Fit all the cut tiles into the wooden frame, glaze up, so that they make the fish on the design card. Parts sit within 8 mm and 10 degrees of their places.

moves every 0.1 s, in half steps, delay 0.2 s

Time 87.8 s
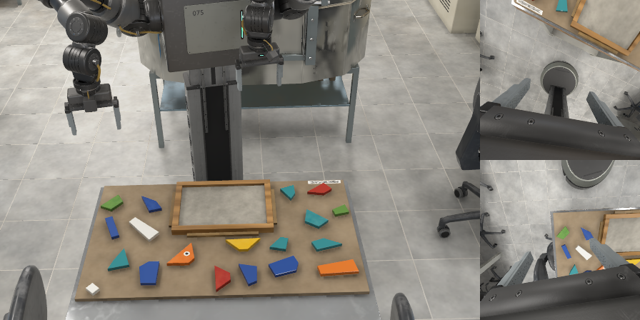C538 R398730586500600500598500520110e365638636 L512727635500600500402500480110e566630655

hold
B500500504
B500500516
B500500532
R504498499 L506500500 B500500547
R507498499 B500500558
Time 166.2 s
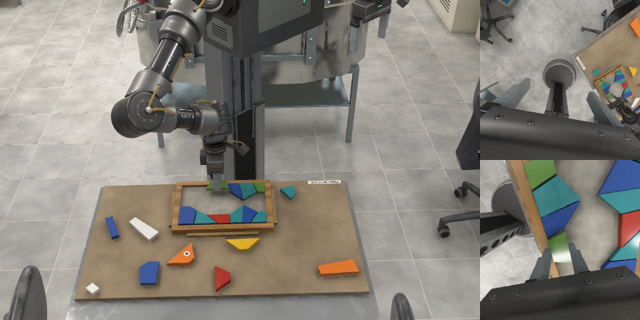C538 R479782587500600500500500400034e436691545 L586687623500600500425500434110e624590667

R503506503500500500515
R501502502500500500508
hold
hold
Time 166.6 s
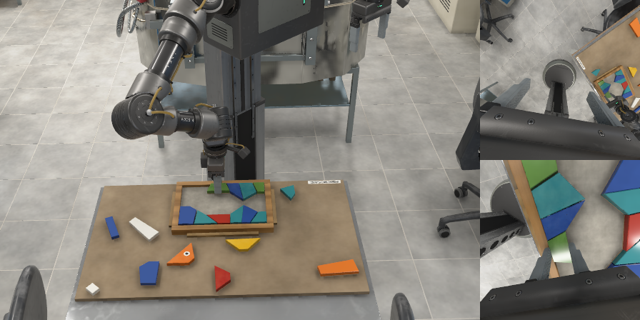C538 R479785587500600500500500400034e436692545 L586687623500600500425500434110e624590667

hold
hold
R500498500
R500490500
R499482498
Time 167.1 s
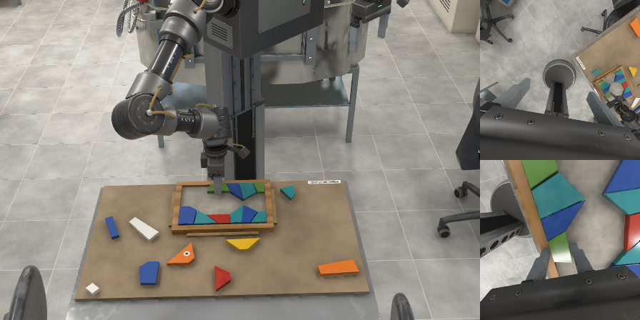C538 R479785587500600500500500400042e436692545 L586687623500600500425500434110e624590667

R489478494500506500500
R472482487500512500495
R445486474500524500500
R419490462500536500500
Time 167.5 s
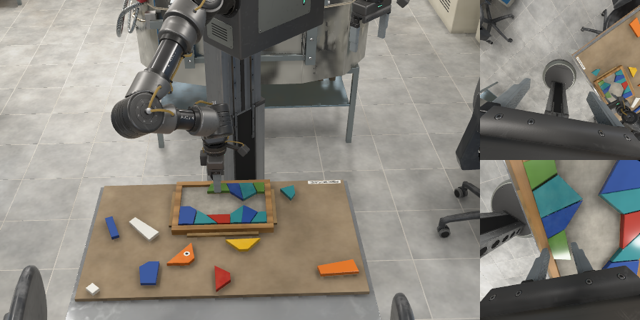C538 R478782587500600500499500400042e435691545 L587687623500600500425500434110e624590667

R394492449500548500500
R380494443500554500500
R376496438500556500500
R378498437499556498500
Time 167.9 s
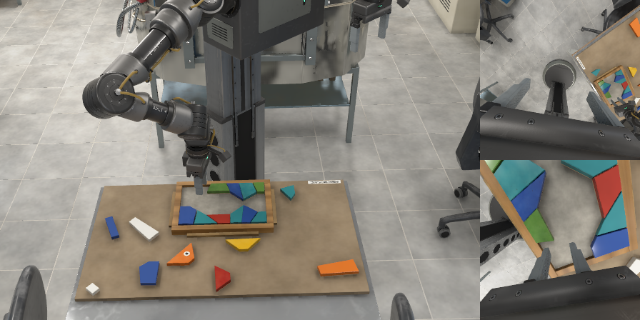C538 R464780580500600500476500403037e417678551 L586687623500600500425500434110e624590667

R378500437499556498500
R376500438500556500500
R374502438500556500500
R376504438500556500500
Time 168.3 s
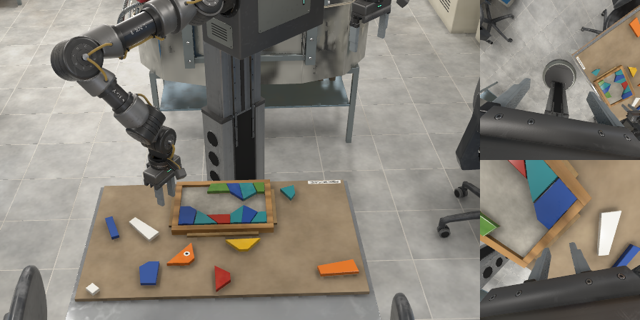C538 R439780567500600500441500419037e401659561 L586687623500600500425500434110e624590667

R386508443500552500500e486482518 Le500498500
R405508453500544500500
R430508466498532501500
R455504479498520501500
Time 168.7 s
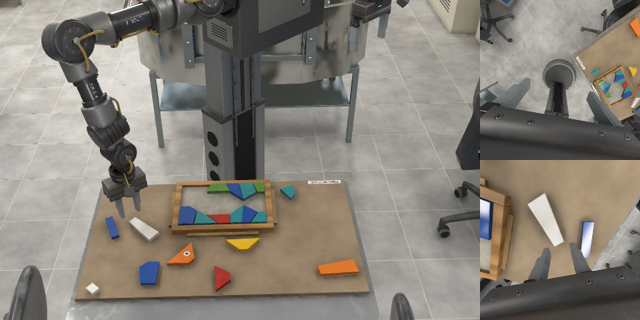C538 R415781555500600501415500447037e398651566 L586687623500600500425500434110e624590667

R481502490498510501500
R495500497
hold
hold
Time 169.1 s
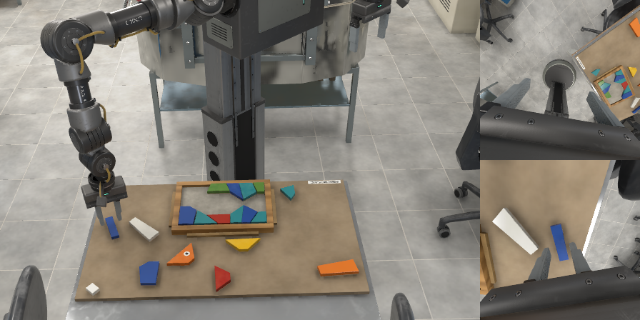C538 R405782550500600500408500462037e397652566 L586687623500600500425500434110e624590667

R500514500
R500526500
R501530502
R500524500
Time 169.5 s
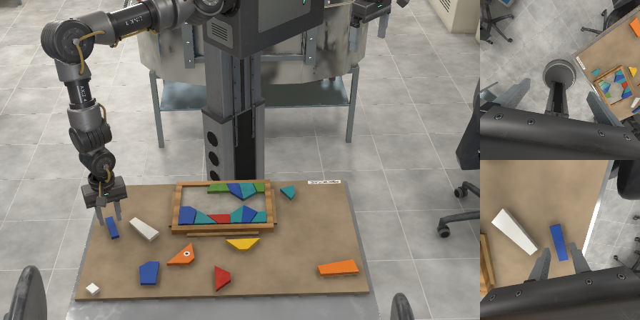C538 R405782550500600500407500462037e397652566 L586687623500600500425500434110e624590667

R502516499
R502506499500500500463
hold
hold
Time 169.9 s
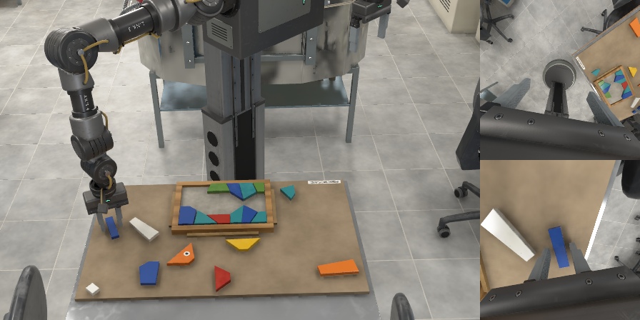C538 R405788550500600500408500462037e399657564 L586687622500600500425500434110e624590667

hold
R500500500
hold
R500498500
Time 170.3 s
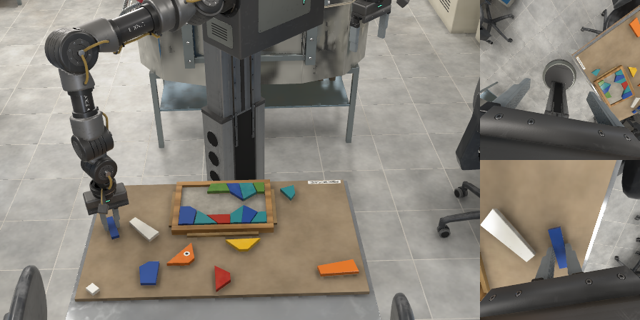C538 R405788550500600500408500462020e399657564 L586687623500600500425500434110e624590667

R500486500
R503472500
R513462502
R528460507500502500500
R559464512500506500500
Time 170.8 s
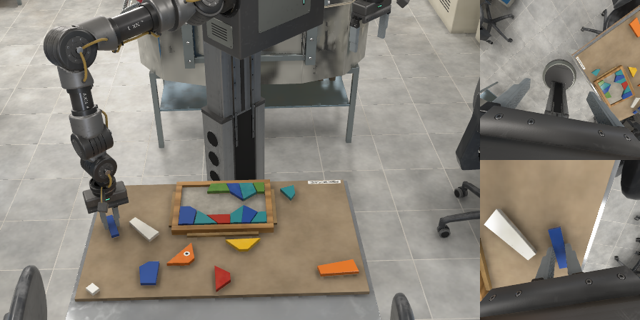C538 R405785550500600500408500462020e398655565 L586687622500600500425500434110e624590667

R585470518500510500500
R609480521500512500500
R625488524502512499500
R632496525502512499500
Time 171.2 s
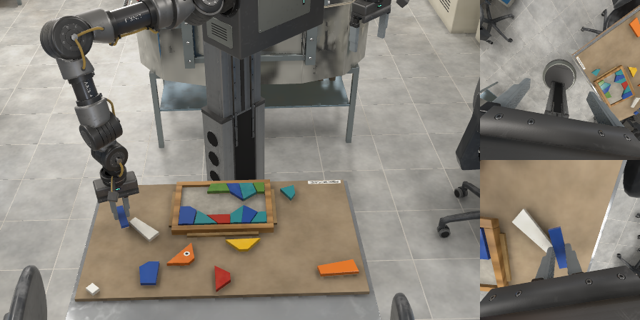C538 R415778552500600500406500465020e397650567 L586687623500600500425500434110e624590667

R637500526500514500500
R634500526500514500500
R634500526500514500500
R634500526500514500500
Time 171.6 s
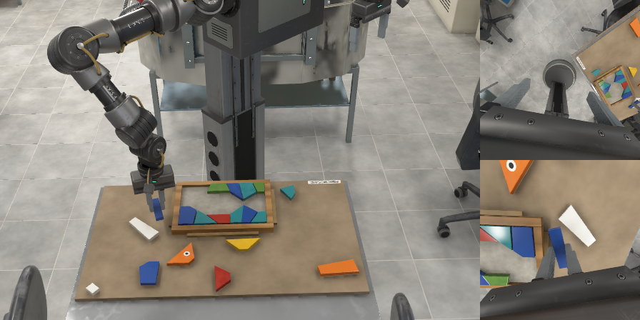C538 R441777557500600500403500474020e402658561 L586687623500600500425500434110e624590667

R634500526501514502500e600578436
R634500526501514502500
R633500524500514500500
R634504528500514500500
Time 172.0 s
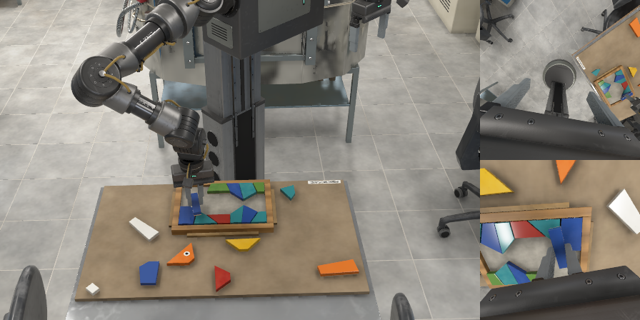C538 R467777562500600500401500483020e416673550 L586687623500600500425500434110e624590667

R632506525500514500500e649556460
R622508523500514500500e648532466
R604508521500512500500e632512474
R575508516500508500500e602498482
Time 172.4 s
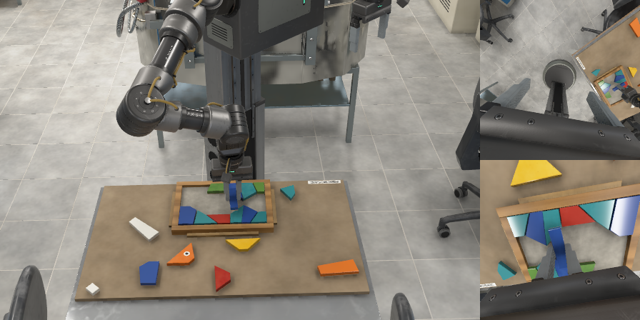C538 R494778567500600500400500493020e443686540 L586687623500600500425500434110e624590667

R546506510500504500500e564498491
R520502504
R504500502
hold
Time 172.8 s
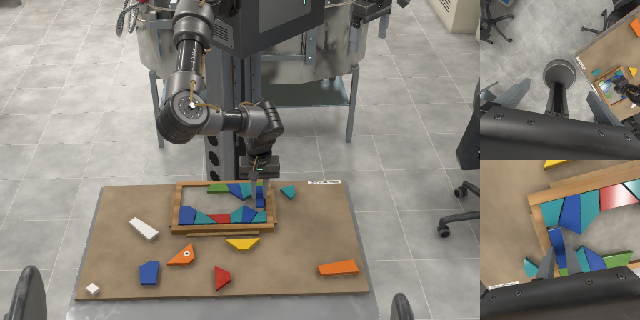C538 R510779570500600500400500499020e465688536 L587687623500600500425500434110e624590667

hold
hold
R501504502
R500510500500502500500
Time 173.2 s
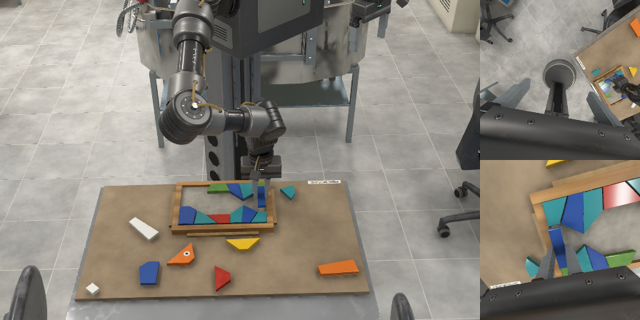C538 R511779570500600500400500499020e466688536 L586687623500600500425500434110e624590667

R498516501
R498518501
R501518502
R502516499
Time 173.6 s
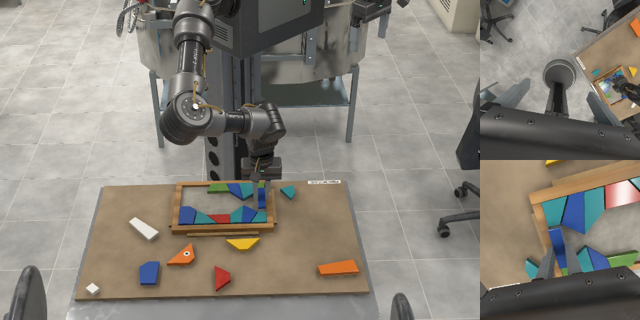C538 R511781570500600500400500500020e465689537 L587687623500600500425500434110e624590667

R503512500
R501506502500500500514
R500502500500500500508
hold
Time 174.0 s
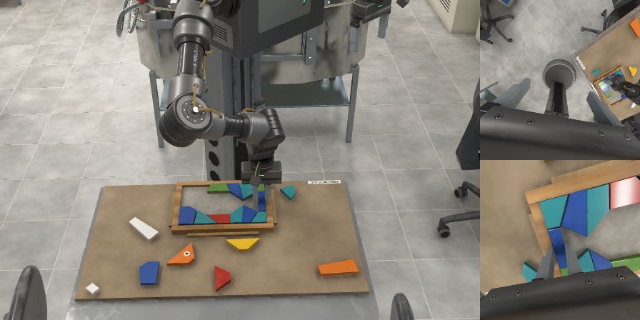C538 R511784570500600500400500500020e465691537 L586687623500600500425500434110e624590667

hold
R500498500
R500490500
R500480500
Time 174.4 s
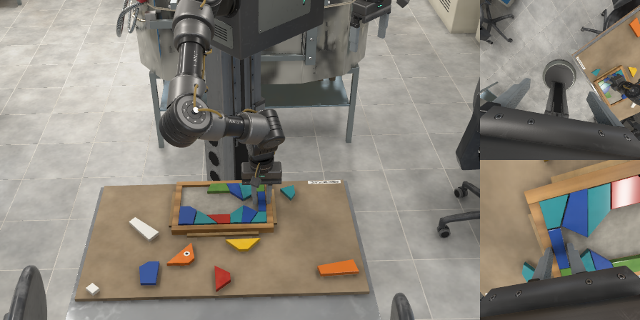C538 R511785570500600500400500500028e465691537 L586687623500600500425500434110e624590667

R498478491500510500500
R493482480500524500526
R486488457500548500500
R479490436500570500500
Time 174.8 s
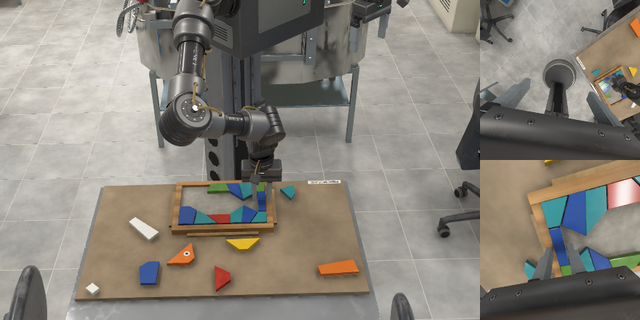C538 R511782570500600500400500502028e465689537 L587687623500600500425500434110e624590667

R470494417500590500500
R466496404500604500500
R465502403500610500500e447476504
R465504403500608500500e459480504
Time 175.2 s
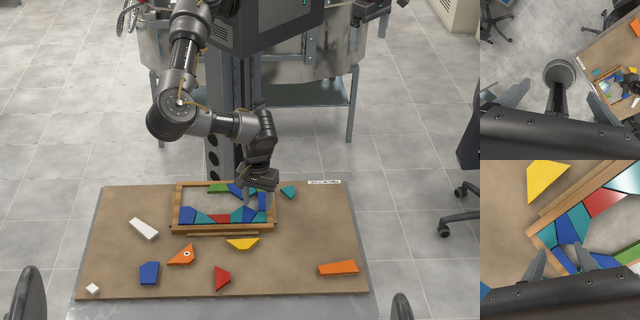C538 R507780558500600500410500544054e456685536 L587687623500600500425500434110e624590667

R469506410500598500500e471486504
R474508422500586500500
R482508444500562500500
R488504465498538501500
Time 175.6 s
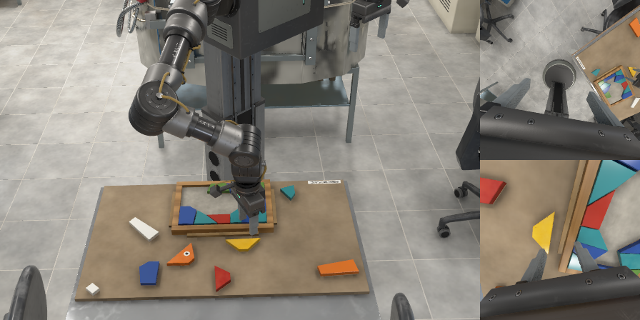C538 R500781539500600501463499593054e447681537 L586687623500600500425500434110e624590667

R494502484498518501500
hold
hold
hold
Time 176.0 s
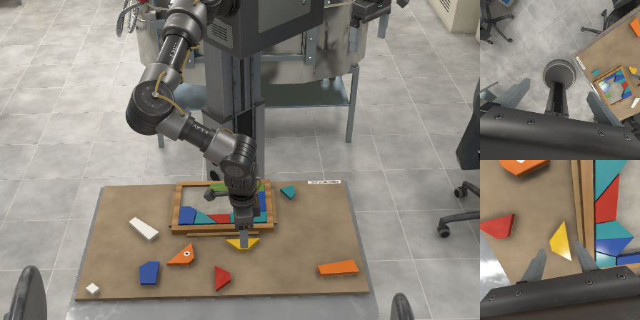C538 R497782531500600500494500600054e446681538 L586687623500600500425500434110e624590667

hold
R498514501
R500526500
R500530500
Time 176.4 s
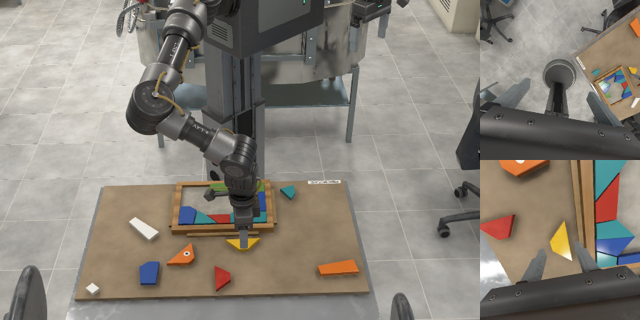C538 R497782531500600500495500600054e446681538 L586687623500600500425500434110e624590667

R502524499
R498516501
R501506502499500498460
R501500502499500498460
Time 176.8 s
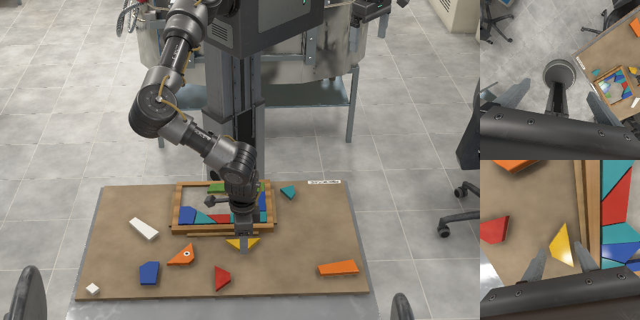C538 R497787530499600500494500600054e447684538 L586687623500600500425500434110e624590667

R500500500500500500460
R500500500500500500461
R500498500
R500486500
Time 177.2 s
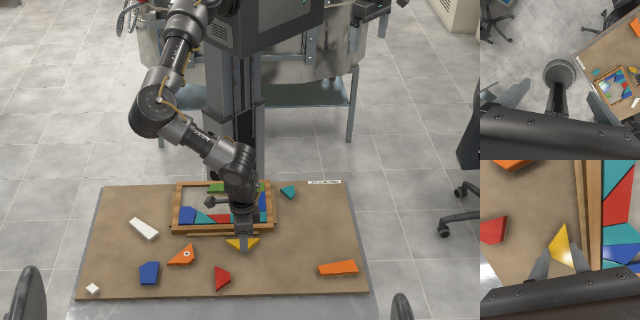C538 R497788531500600500494500600038e447685538 L586687623500600500425500434110e624590667

R500472503500498500500
R501462510500490500500
R497460521500476500500
R493464543500452500500
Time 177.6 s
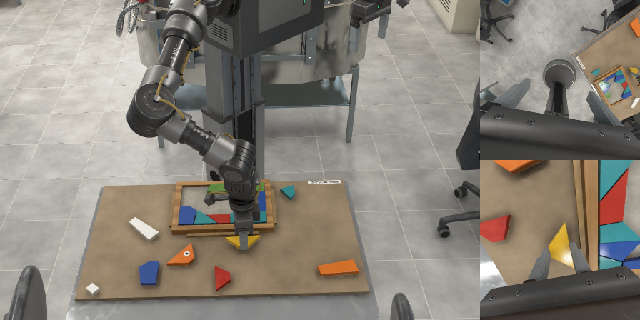C538 R497784531500600500493500600038e446683538 L586687622500600500425500434110e624590667

R490470565501430502500
R489480581501408502500
R488490593501396502500e494496500
R487500600500390500500e501504502
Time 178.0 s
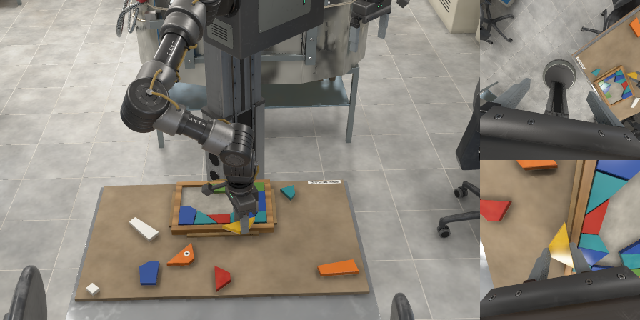C538 R496778540500600500458500591038e443680538 L586687623500600500425500434110e624590667

R488504598500392500500
R489508590501400502500
R491510577501412502500
R494508556502436499500
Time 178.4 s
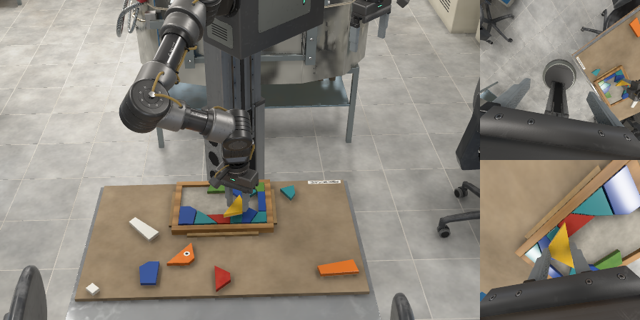C538 R494778559500600499408500538038e443681539 L586687623500600500425500434110e624590667

R495506537502460499500
R497504518500482500500
R500500506500494500500
hold
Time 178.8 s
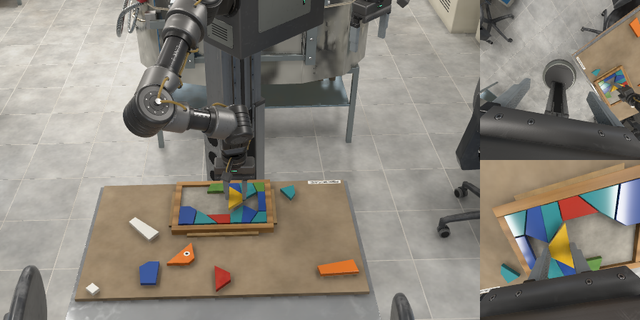C538 R492779569500600500400500499038e444685539 L586687623500600500425500434110e624590667

hold
R500500500
R500502500
R498508501
R500512500
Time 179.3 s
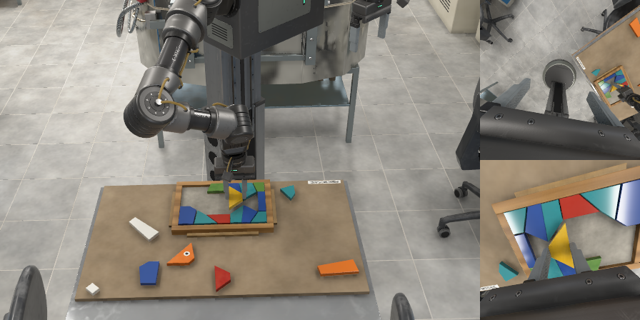C538 R492779570500600500400500498038e445685539 L586687623500600500425500434110e624590667

R500516500
R501518502
R504518502
R504514502
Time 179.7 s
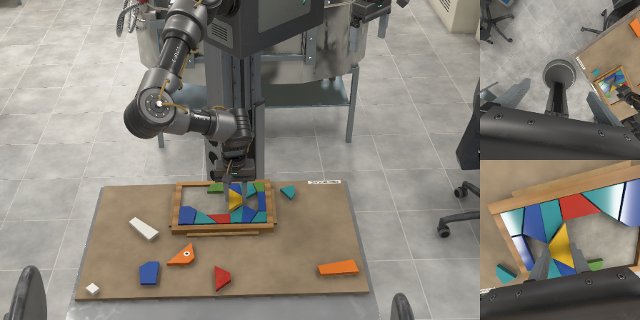C538 R492782570500600500400500498038e445686540 L586687623500600500425500434110e624590667

R503508500
R501504502500500500514
R501502502500500500508
hold
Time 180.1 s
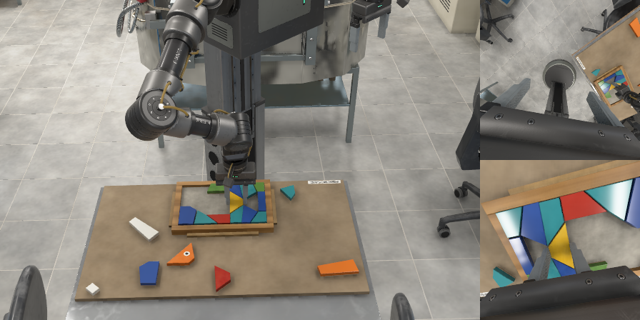C538 R493785570500600500400500498038e445688540 L586687623500600500425500434110e624590667

hold
R500494500
R500484500
R505478496
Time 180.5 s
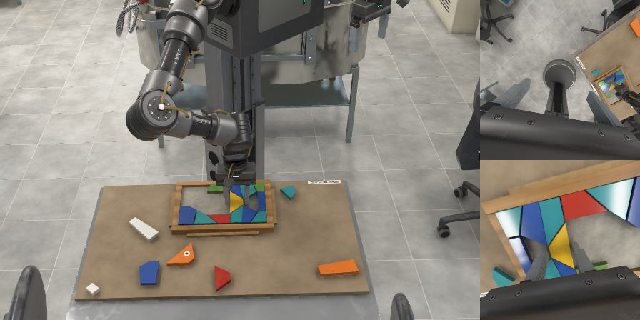C538 R493785570500600500400500498046e445688540 L586687623500600500425500434110e624590667

R514480488
R530484471500498500540e526484488
R551488452500494500540
R569492434500494500540
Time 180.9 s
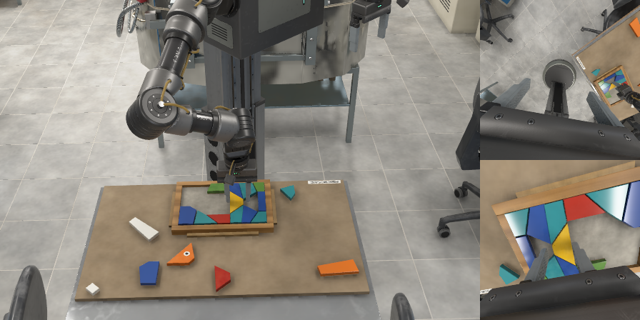C538 R495781568500600500400500498046e446687539 L586687623500600500425500434110e624590667

R583494422500492500540
R592496414500492500540
R595498411500492500540
R595498411500492500540e584490490
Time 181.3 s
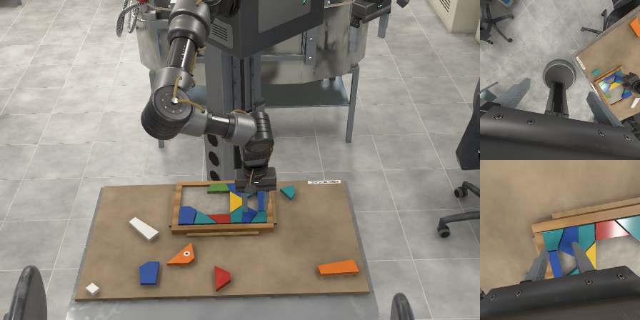C538 R509780555500600500400500493046e455684536 L586687623500600500425500434110e624590667

R595498411498492501540
R593498412497492500534
R593500412499492498500
R592502411499492498500
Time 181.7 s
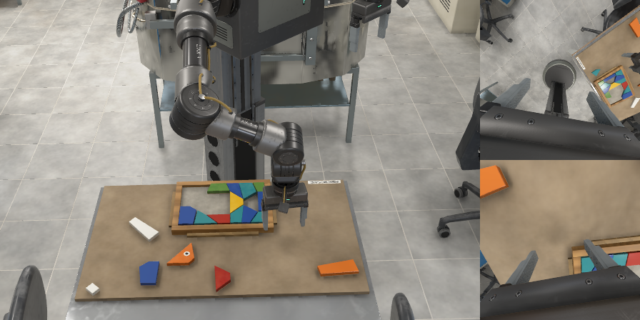C538 R530779535500600500401500487104e476682534 L586687623500600500425500434110e624590667

R594504410500492500500
R585508418498494501500
R575508428497494500500
R560510444497494500500e623504552
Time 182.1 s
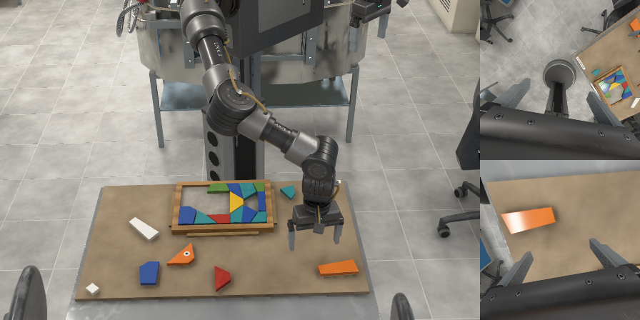C538 R546780519500600501402500482110e493682537 L586687623500600500425500434110e624590667

R544508459e608510557
R529502472497498500500e580512552
R512500487
hold
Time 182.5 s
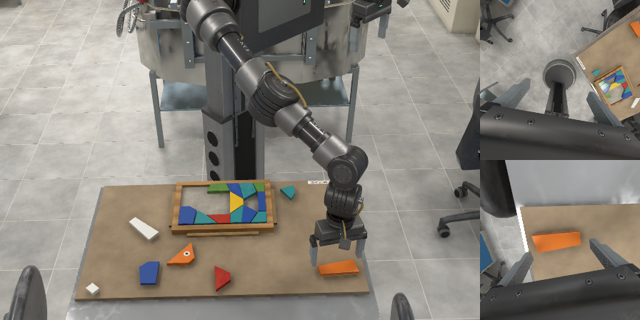C538 R557782509500600501402500479110e517683547 L587687623500600500425500434110e624590667

hold
hold
R497516500
R498528501
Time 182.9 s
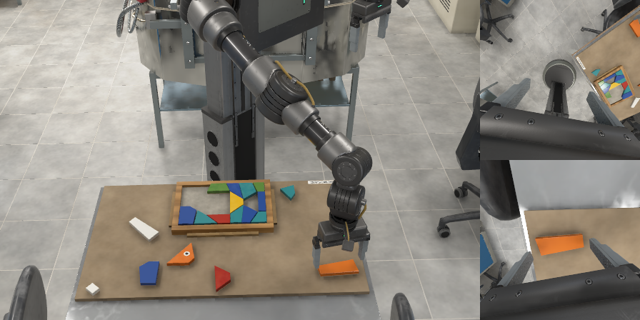C538 R558781508500600500402500479110e523685551 L586687623500600500425500434110e624590666

R501532502
R501526502
R500514500
R499508498500500500460
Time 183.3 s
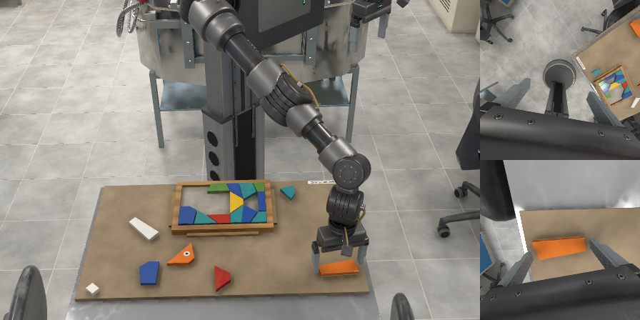C538 R558786508500600500402500479110e526689555 L587687623500600500425500434110e624590666

R499502498500500500460
R500502500500500500460
R500500500500500500460
R500500500500500500490
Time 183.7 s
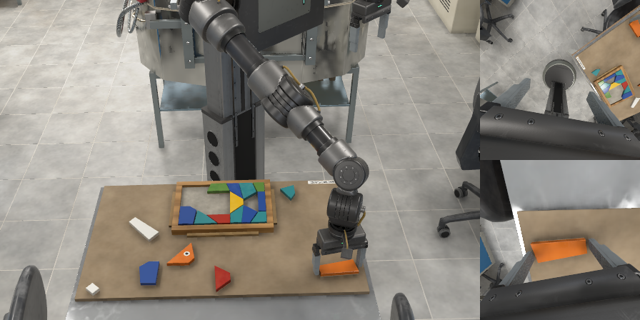C538 R558788508500600500402500479098e526691557 L586687623500600500425500434110e624590667

R500500500500500500490
R500498500500500500490
R500486500e488480481
R497474503e470460457
R487464509500506500500
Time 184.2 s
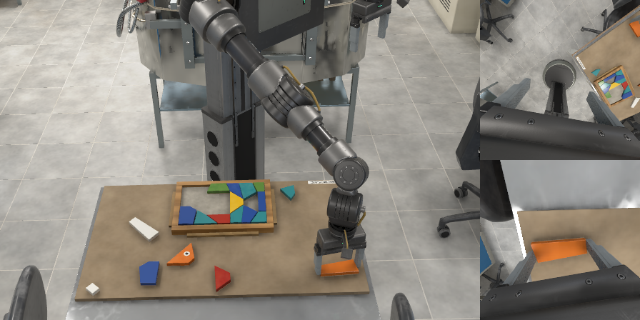C538 R558788508500600500402500479096e526691556 L586687623500600500425500434110e624590667

R476458521500516500500
R457460535500530500500
R439468551502542499500
R418478567502554499500
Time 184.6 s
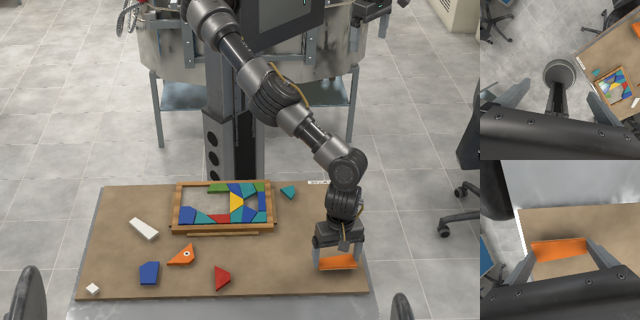C538 R556782510499600500401499483096e515683545 L587687623500600500425500434110e624590667

R401486582502566499500
R392494589503572500500
R389498592503574500500e373512492
R388502593503574500500e385508500
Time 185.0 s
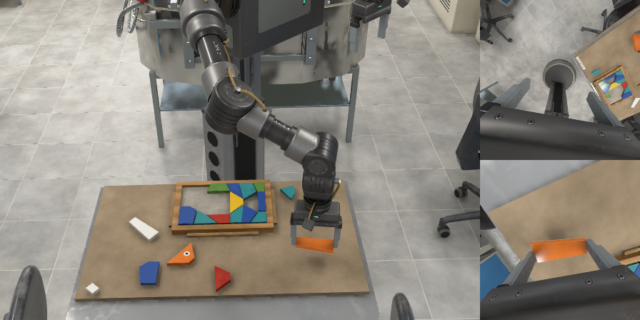C538 R541777522500600499402500518096e488681535 L586687623500600500425500434110e624590667

R389504592503574500500
R388506593504574502500
R389504595503574503500
R391506594501574502500
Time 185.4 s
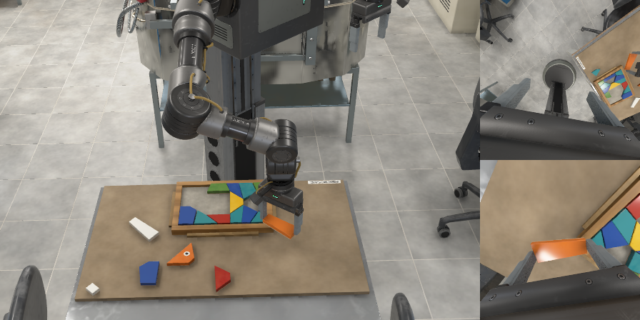C538 R520776539501600499423501564096e464683535 L586687623500600500425500434110e624590667

R388508593503574500500
R398510584503568500500
R412510575503560500500
R433508557501544502500
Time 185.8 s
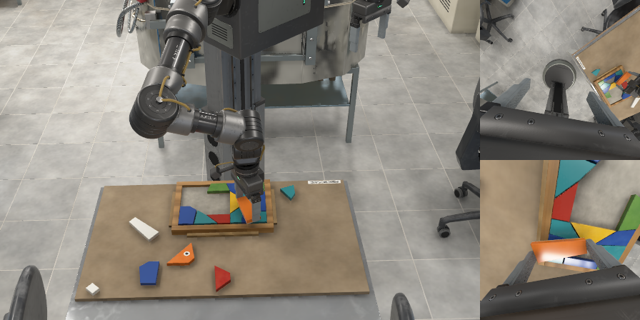C538 R498777557500600499464501593096e445685539 L587687623500600500425500434110e624590667

R458506537501528502500
R480504517500514500500
R492502507500506500500
hold
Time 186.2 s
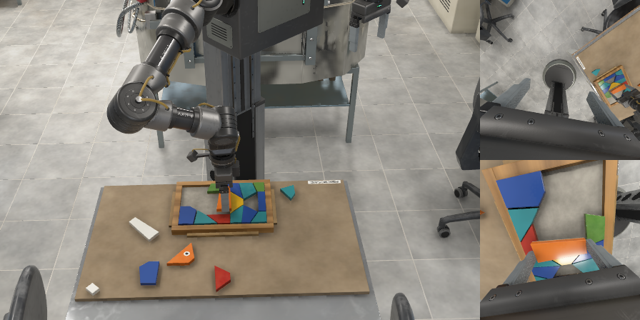C538 R484779569500600500496500600096e434685544 L586687623500600500425500434110e624590667

hold
R498502501
R498508501
R500514500
R501516502
